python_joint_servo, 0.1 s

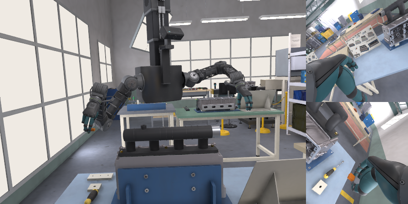R joints -7 35 39 129 22 -103 0, 363 -571 326, -15 -28 -95, 92 -39 -3, 18, tips 16 30 124, 24 63 125, 6 63 125, -10 42 56. L joints 35 108 -41 130 83 -42 26, 431 397 348, 0 -1 -100, -99 17 0, 80, tips 15 1 124, 23 -95 125, 6 -95 126, -10 -40 66. Torso joints 405. Base. Camera 1484 -656 583, -92 37 -12, 38 93 -5
right.servo_j([-0.127, 0.611, 0.685, 2.250, 0.381, -1.801, -0.006])
right.gripper.move(0.018)
right.move_thumb(0.016, 0.030, 0.124)
right.move_index(0.024, 0.063, 0.125)
right.move_middle(0.006, 0.063, 0.125)
right.move_ring(-0.010, 0.042, 0.056)
left.servo_j([0.603, 1.892, -0.715, 2.267, 1.452, -0.729, 0.455])
left.gripper.move(0.080)
left.move_thumb(0.015, 0.001, 0.124)
left.move_index(0.023, -0.095, 0.125)
left.move_middle(0.006, -0.095, 0.126)
left.move_ring(-0.010, -0.040, 0.066)
torso.move(0.405)
base.move(0.000, 0.000, 0.000)

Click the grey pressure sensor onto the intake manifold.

right.servo_j([-0.012, 0.668, 0.664, 2.215, 0.583, -1.805, -0.125])
right.gripper.move(0.003)
right.move_thumb(0.018, 0.059, 0.112)
right.move_index(0.022, 0.049, 0.120)
right.move_middle(0.005, 0.049, 0.119)
right.move_ring(-0.010, 0.042, 0.057)
left.move_middle(0.006, -0.095, 0.125)
